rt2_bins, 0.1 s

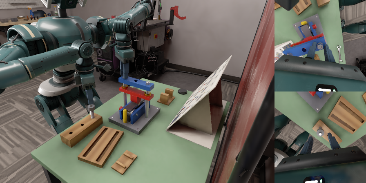R 327 -157 144, 0 1 -100, 82 -58 -1, 50. L 393 2 211, 0 0 -100, -84 54 0, 27. Base. Camera 827 -572 522, -47 74 -49, 84 54 1

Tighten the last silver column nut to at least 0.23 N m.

0 128 128 128 128 128 128 140 128 128 129 128 128 138 192 128 128 128
